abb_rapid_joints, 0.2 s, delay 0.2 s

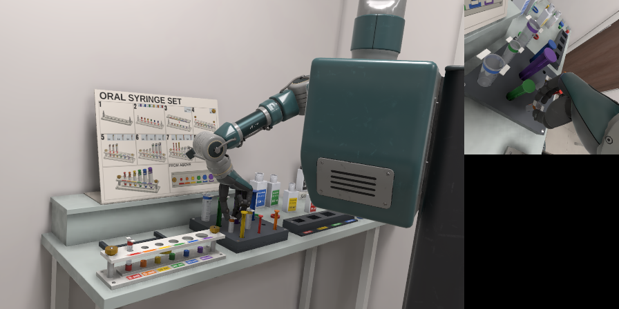R joints 100 47 -126 108 -97 97 -16, 434 -276 82, -8 4 -100, -29 -96 -2, 18, tips 15 30 124, 24 63 126, 6 64 125, -10 40 66, -21 39 59. Torso joints 756. Base. Camera -87 645 411, 50 -85 -15, -85 -52 10
MoveAbsJ [100.4,47.3,-126.4,107.6,-96.6,96.8,-15.5], vmax, fine, tool0;
g_MoveTo 17.8;
Set_thumb [15.4,30.2,124.0];
Set_index [23.8,62.5,125.5];
Set_middle [6.4,63.5,124.8];
Set_ring [-9.6,39.9,66.2];
Set_little [-21.2,38.7,59.3];
Set_torso [756.0];
Set_base [0.0,0.0,0.0];

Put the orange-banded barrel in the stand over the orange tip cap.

MoveAbsJ [99.6,47.1,-126.5,107.0,-96.8,96.3,-15.2], vmax, fine, tool0;
g_MoveTo 0.0;
Set_thumb [15.4,36.8,124.6];
Set_index [23.9,53.2,125.7];
Set_middle [6.4,55.9,125.5];
Set_ring [-9.6,39.9,66.4];
Set_little [-20.6,38.9,58.5];
Set_base [0.1,0.0,0.0];
